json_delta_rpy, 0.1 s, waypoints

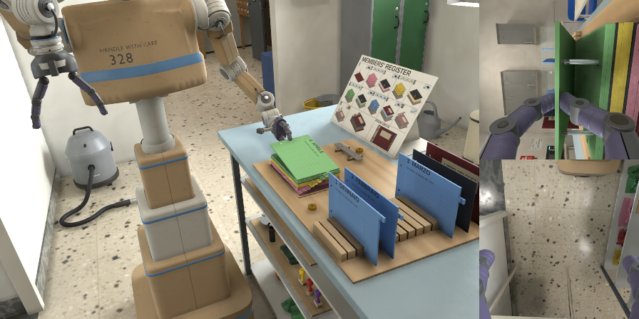R 470 -216 394, 0 0 -100, 0 100 0, 126, tips 0 -74 146, 0 74 147. L 267 427 90, 99 -13 1, 0 -5 -100, 0, tips 0 6 145, 0 -7 147. Base. Camera 1411 -107 679, -85 26 -46, 34 94 -10

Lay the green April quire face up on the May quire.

{"right": {"position": {"x": 0.5, "y": 0.2, "z": 0.6}, "rotation": {"roll": 0.1, "pitch": -0.1, "yaw": 0.0}}, "left": {"position": {"x": 1.3, "y": -0.1, "z": -10.2}, "rotation": {"roll": 0.1, "pitch": 3.4, "yaw": -0.5}, "thumb": {"thumb_x": 0.0, "thumb_y": 1.0, "thumb_z": 0.0}, "index": {"index_x": 0.0, "index_y": 1.0, "index_z": 0.0}}, "base": {"forward": -0.4, "left": 0.0, "turn_left": 0.0}}
